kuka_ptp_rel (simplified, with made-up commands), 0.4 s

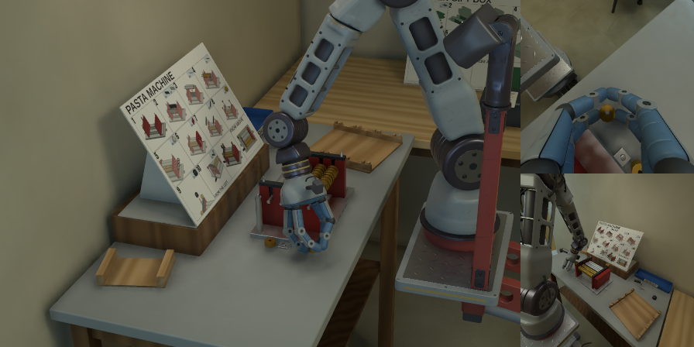R joints -24 17 133 35 47 -53, 578 232 46, -34 31 -89, 66 75 1, 0, tips 18 -6 146, 18 5 146, -18 17 146, -18 -18 146. Torso joints 302. Base. Camera 144 1614 976, 33 -82 -46, -94 -35 -5

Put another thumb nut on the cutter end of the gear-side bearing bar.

PTP_REL {A1 2.11, A2 -11.30, A3 -1.21, A4 -2.20, A5 8.26, A6 13.61}
